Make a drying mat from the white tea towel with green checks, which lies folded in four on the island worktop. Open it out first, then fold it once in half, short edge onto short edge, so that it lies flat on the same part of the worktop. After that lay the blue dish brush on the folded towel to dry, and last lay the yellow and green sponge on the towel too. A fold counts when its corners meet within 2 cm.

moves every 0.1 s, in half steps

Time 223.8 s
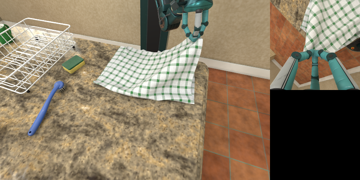C552 R552580372510594467514531594000t500492652i502501650m491505651e539593431

hold
hold
hold
hold
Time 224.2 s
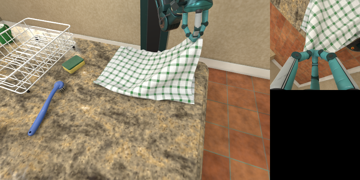C552 R552581372510594468514531594000t500492652i502501650m491505651e539593431

hold
hold
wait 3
R506518511503500500500
R514536524
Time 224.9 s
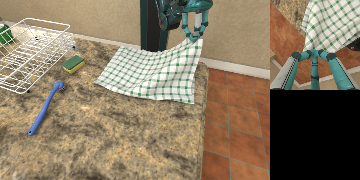C552 R552582373510594468514530594000t500492652i502501650m491505651e539593432

R520550532506500500500
R523552535508500500500
R521556533508500500500
R520558532508500500500
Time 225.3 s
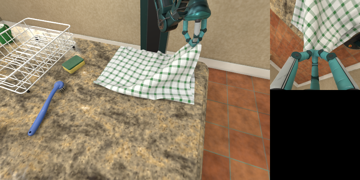C552 R556592380510596473514526596000t500492652i502501650m491505651e539600441

R517558529510498501500
R517556526509498502500
R515558522509498502500
R512558519509496502500
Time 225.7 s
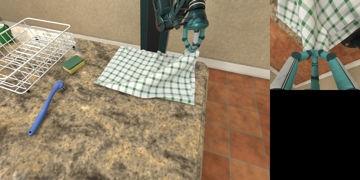C552 R560604385509597479513520597000t500492652i502501650m491505651e537604449

R510558515509496502500
R509556511510496504500
R507548507513498507500
R504540501517498508500
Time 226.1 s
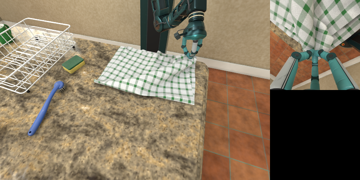C552 R561616388506599486510513599000t500492652i502501650m491505651e536607454

R503532497522498509500
R498528496522500509500t500528480i471483471m531482473
R498516496513500507500t500519487i480488482m522487482
R500506500506500503500t500500496i500500496m504497495
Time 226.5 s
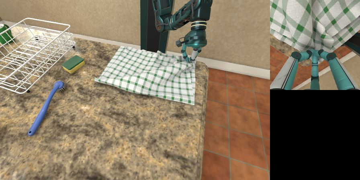C552 R561621388500600500509500600000t500492652i502501650m491505651e537605450

Rt500487500i516509502m491505501
Rt500485501i519511503m488507502
Rt500487502
Rt500495501i508505502m493504502
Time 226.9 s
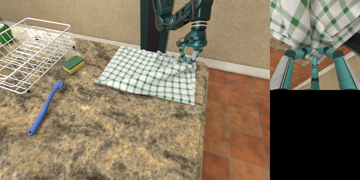C552 R562621388500600500509500600027t500477652i518511652m482511652e537605450

Ri502501500m498501501
hold
hold
R497476497t500498500i502501500m499501500
R491454495m498501500
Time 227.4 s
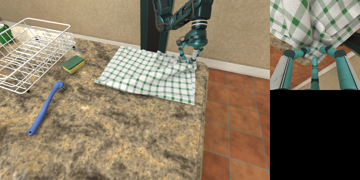C552 R561620388500600500509500600031t500476653i520512652m479512653e538604449

R467448483500506500500t500494500i505503501m495503500
R440460474500512500500t500498500i502501500m498501500
R430474473500514500500t500495500i505503500m495503500
R440486480500510500500
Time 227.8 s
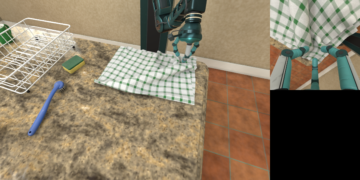C552 R550611383500600500516500599042t500471653i525514652m475515653e536601443

R466494490
hold
hold
hold
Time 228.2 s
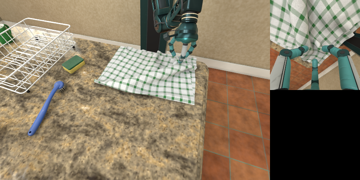C552 R547610382500600500517500598046t500469653i527516653m473516653e534601441

hold
hold
R479502499500506500500t500495500i504502500m496502500
R459504500500512500500t500489500i509505500m491505500
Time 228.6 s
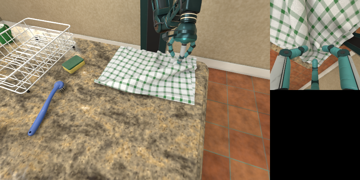C552 R545611382500600500520500598051t500466653i529517653m471517653e534601441

R445504501500514500500t500485500i513508500m487507500
R442504501500514500500t500483500i515509500m485509500
R442504501501514501500i512507500
R442504501501516501500i507504500
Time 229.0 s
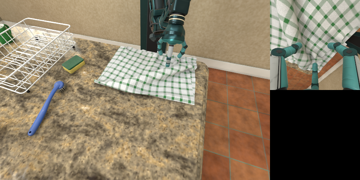C552 R533612382500600500530500596086t500448653i544526653m456525653e529603442

R443504502500516500500
R443504502500514500500
R442504501500514500500
R443506499500514500500
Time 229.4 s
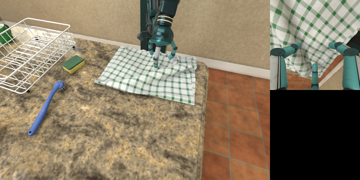C552 R522612382501600500540500592089t500447653i546526653m455526653e524603442

R445510501499514501500
R450514500500512503500
R466524501501510501500
R480534501500506500500
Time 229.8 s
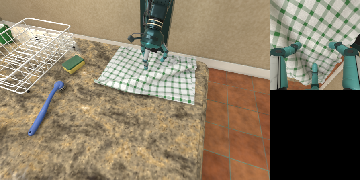C552 R513616383500600501547499588089t500447653i546526653m455526653e520604444

R492538500
R497532500
R501528501
R500522497
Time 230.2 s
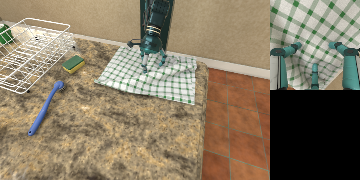C552 R512623382500600500547500588089t500447653i546527653m455526653e519607449

R494514486
R489510474
R486510462t500499499
R486510457
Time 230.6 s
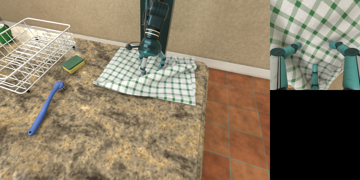C552 R510623377500600500547500588091t500447652i547527652m454527653e518605446

R486510460
R484508461t500499500
R486508462
R486506465i498499501
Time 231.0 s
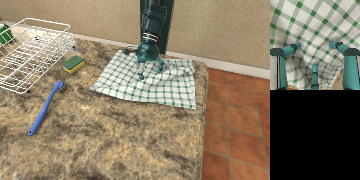C552 R508623371501600501547499588092t500447652i547527652m453527653e517602440

R492486476m501500500
R494466492t500503500i497498500m502499500
R493450507499502501500t500509501i493496500m507496500
R484452523499504501500t500512501i490494500m510494500
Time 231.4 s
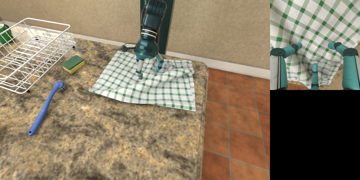C552 R506616369500600500548500588082t500452653i543525653m457525653e516600436

R475468536500506500500t500512500i490494500m510494500
R468486544500506500500t500512500i489494500m510494500
R465498547500506500500i489494500m511494500
R465502547500506500500t500506500i495497500m505497500
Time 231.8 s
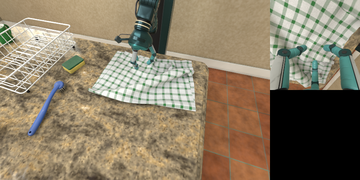C552 R500613378500600499552501586053t500465653i530517653m470518653e514602439

R464500548503508500500t500504500i495497500m505497500
R464500548503506500500t500507498i492495497m507496497
R464500548500506500500t500517494i480488491m520489492
R465500547500508500500t500499500i501500500m500500501
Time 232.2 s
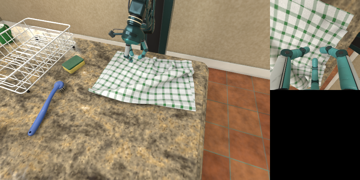C552 R493613387500600500555500584034t500474651i521512650m478513650e511605445

R464500548501508501500t500495502m495503503
R465500547501506501500
R468502544500506500500
R472500539501506499500
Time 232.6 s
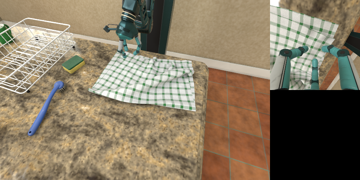C552 R485613397500600499560500580046t500469653i527516652m473515653e508607450

R483500525
hold
hold
hold
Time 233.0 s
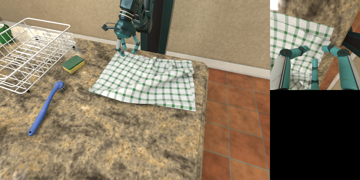C552 R484613399500600500560500580046t500469653i527516652m473516653e507607452

R500500500
R499504501
R499518513500506500500
R499534521500512500500
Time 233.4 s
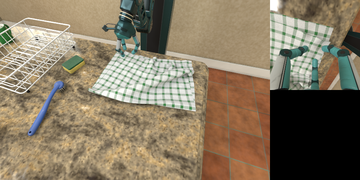C552 R484615401501600500562499578046t500469653i527516652m473516653e508608453

R501538520499510501500
R501534514499506501500
R502530507500504500500
R500524503
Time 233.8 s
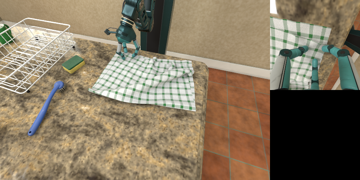C552 R484622403500600500566500575046t500469653i527516652m473516653e510611461

R500514500
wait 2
Rm499500500
Rt500505500i496498501m504497500
hold
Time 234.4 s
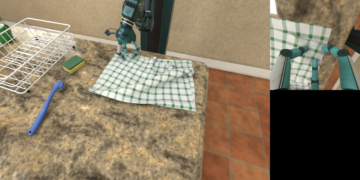C552 R484623403500600500566500575042t500471653i526515652m475515652e511611461

Rt500505500i496498500
Rt500505500i496498500m504498500
Rt500506500i496498500m504498500
Rm504498500
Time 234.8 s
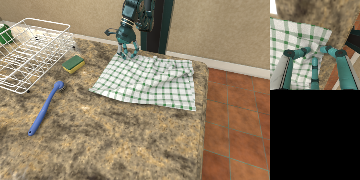C552 R484623403500600500566500575031t500477653i522512652m479512652e511611461

Rt500506499i496498500m504498500
Rt500506499i496498500m504498500
Rt500505500
R500506500t500504500i497498500m504498500
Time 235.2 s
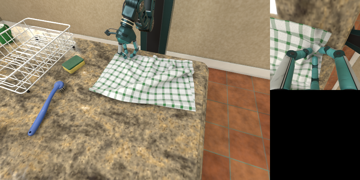C552 R484623403500600500566500575023t500483652i518510652m482510652e511611461

Rt500504500i497498500
Rt500505500i497498501m504498500
Rt500505500i497498501m504498500
Rt500505500i497498500m504498500
Rt500506500i496498500m504497500
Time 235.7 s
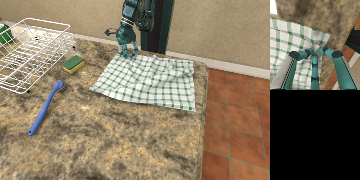C552 R484623403500600500566500575014t500488653i514508652m486508653e511611461

Rt500506500i496498500m504497500
Rt500501499i496498500m505497500
Ri495497500m505497500
Rm502499499
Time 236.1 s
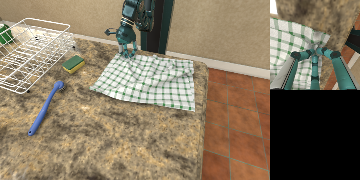C552 R484622403500600499566500575009t500489653i512507653m489507653e511611461

Ri495497500
Rt500507497i492495495m509495495
Rt500517491i480488486m523487485
Rt500526483i470482473m534481472
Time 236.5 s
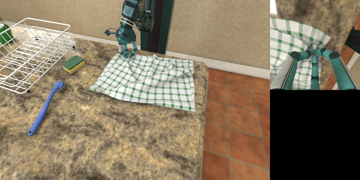C552 R484623403500600500566500575004t500491652i509505652m490506652e511611461

Rt500527481i468481470m535480469
Ri468482471
Rm534481470
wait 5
R496490496499504501500
R491476495494510503500
R487464493492512503500
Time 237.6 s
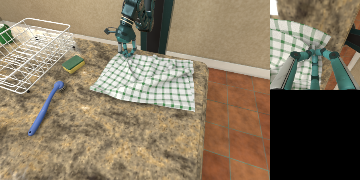C552 R483620403499600498568502573002t500491651i508505651m491505652e510610460

R487460496492512503500
R487460496492514503500
R487466496493512502500
R493480496
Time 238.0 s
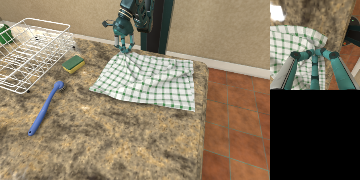C552 R480613402497600493575507566002t500491651i508505651m491505652e509609456

R497492497
hold
R500500500500502500500
hold
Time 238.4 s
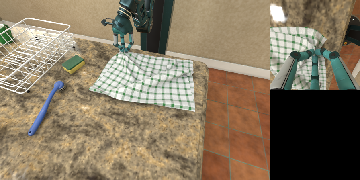C552 R480612401497600492575508565002t500491651i508505651m491505652e508608455

hold
R500512506503496500500
R502526510507490498500
R503532514508488497500
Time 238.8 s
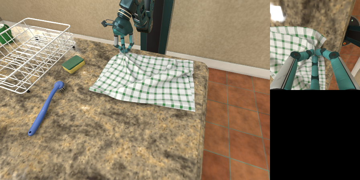C552 R480614402497600494573506568002t500491651i508505651m491505652e508609457

R502532513508490497500
R500530511508492497500
R502528507506492497500
R502524504
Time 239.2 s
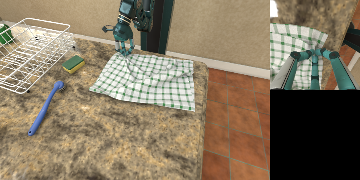C552 R480620405500600499569501572002t500491651i508505651m491505652e509610460

R500522503t500526482i469482472m533481471
R501512501500500500500t500515489i479488483m523487482
R501506501t500494498i501501496m500500496
Rt500478501i518510501m483510501
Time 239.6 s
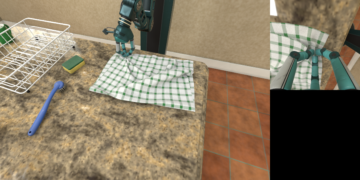C552 R481623405500600500568500573004t500490650i509505650m491505651e510611462

Rt500475502i521512502m479512502
Rt500478503i522513503m478513503
Rt500485502i517510502m483510502
Rt500490501i513507501m487508501
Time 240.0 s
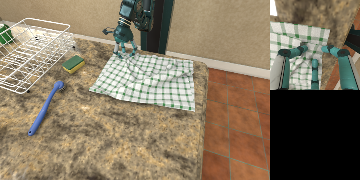C552 R481623405500600500568500573046t500467652i526515651m474515652e510611462

Rt500496500i505503501m495503501
Rt500508498i491495498m508495498
Rt500520494i477487492m523487492
Rt500528489i466480483m534481483
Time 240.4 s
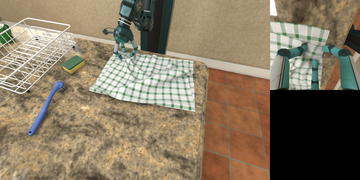C552 R481623405500600500568500573039t500471650i524514650m477513650e510611462

Rt500523490i472484484m528484484
Rt500486506i516509508m483510508
Rt500477510i523514511m476514511
Rt500476509i527515510m473516510
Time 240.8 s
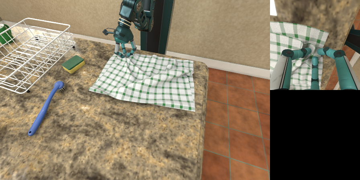C552 R481623405500600500568500573030t500475650i519511650m481511650e510611463

Rt500488503i513508503m487507503
R499496499i508505502m493504501
R497478494
R502460486t500475498i520512499m475514499
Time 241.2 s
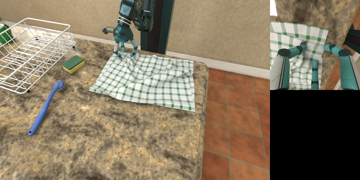C552 R480621405500600500568500573057t500464653i533519654m469518653e509610461

R512454475500496500500t500481499i515509499m483510499
R524460465500494500500t500487499i510506499m489506499
R532474459500492500500t500499500i502501499
R538484456500490500500
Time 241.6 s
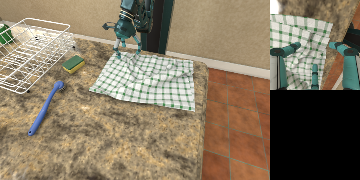C552 R484613399500600500567500575092t500445652i547527653m453527652e508607451

R539488455500490500500t500501500
R541488453500490500500
R541488453500490500500
R541488456500490500500
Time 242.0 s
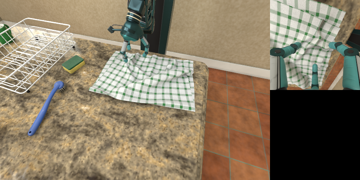C552 R492611390500600500561500579091t500446652i546527652m453527652e511604444

R539488455500490500500
R539488455499490499500
R539488455499490499500
R539488455499490499500
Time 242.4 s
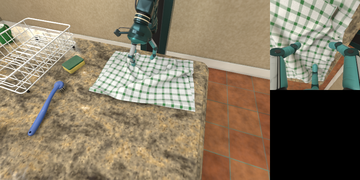C552 R501608380500600500554500584091t500446652i546527652m453527652e514601438

R539488455500490500500
R539490457500490500500
R537490460500492500500
R526492469499494499500
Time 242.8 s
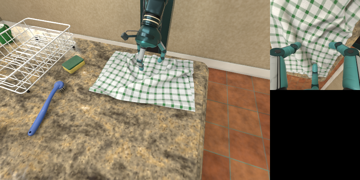C552 R509606371500600501549500587091t500446652i546527652m453527652e518596431

R514496485
R503498497
hold
hold
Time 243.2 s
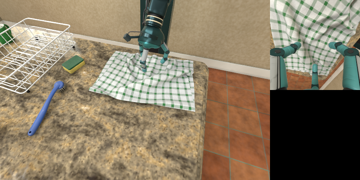C552 R511605369500600500547500588091t500446652i546527652m453527652e518595430

hold
R484506515500502500500t500502500i498499500m502499500
R466510528500506500500t500508500i493496500m507496500
R453512541500508500500t500512500i490494500m510494500
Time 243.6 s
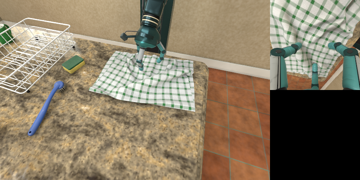C552 R506607372500600500550500587082t500451653i543525652m457525653e517597432

R452510543500508500500t500512500i490494500m510494500
R452512543501508501500t500512500i490494500m510494500
R453512541501508501500t500512500i490494500m510494500
R453512541500508500500t500501500i499499500m502499500
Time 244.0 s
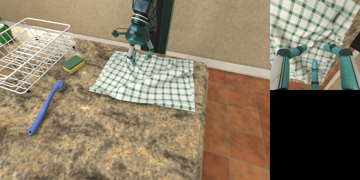C552 R497609381500600500554500584054t500466653i531518653m469518653e513601438

R452514543500508500500t500509498i489494497m511493497
R449514543500508500500t500503500i498499500m502499500
R451512542501508501500i496498500m504498500
R452512543501508501500t500506498i492495498m508495498
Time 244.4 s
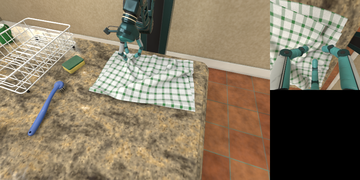C552 R486612390500600500559500581045t500470652i527515652m473516652e508604445

R453512541500508500500t500516494i480488491m521488491
R456512538500508500500t500499501i501500501m499500501
R462508533
R478504521500504500500
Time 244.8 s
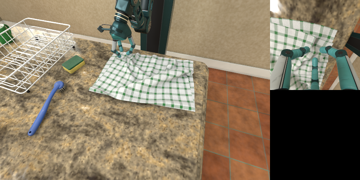C552 R478614397500600500563500578038t500472652i523513652m477513652e505606450

R490502507500502500500t500496501
R500502500
hold
hold
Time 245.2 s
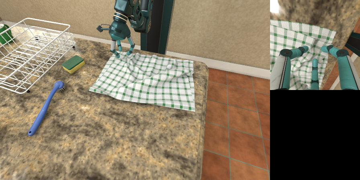C552 R478614398500600500563500577044t500469653i526515653m474515653e505607451

hold
R499516499
R496532496
R496536499
R499530499
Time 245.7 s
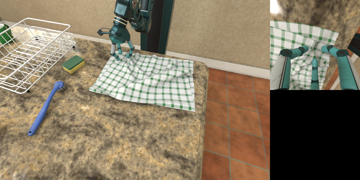C552 R477619397500600500563500577044t500469653i526515653m474515653e506608454

R500524500
R500518500
R500510500
hold
